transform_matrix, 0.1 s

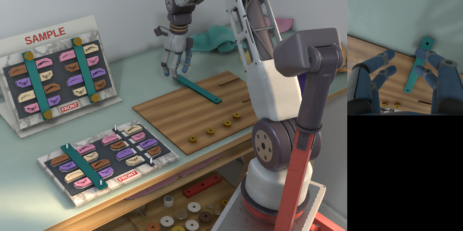R 775 -391 76, 0 1 -100, -6 -100 -1, 36, tips 18 -26 146, 18 26 146, -18 26 146, -18 -26 147. Base. Camera 94 1056 1051, 34 -73 -59, -89 -46 5
matrix: 0.998 -0.059 -0.001 0.775 -0.059 -0.998 0.011 -0.391 -0.002 -0.011 -1.000 0.076; gripper: 0.036; thumb: 0.018 -0.026 0.146; index: 0.018 0.026 0.146; middle: -0.018 0.026 0.146; ring: -0.018 -0.026 0.147
base: 0.000 0.000 0.000

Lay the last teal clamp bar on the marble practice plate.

matrix: 0.957 -0.289 -0.005 0.773 -0.289 -0.957 0.000 -0.436 -0.004 0.002 -1.000 0.063; thumb: 0.018 -0.025 0.147; middle: -0.018 0.025 0.146
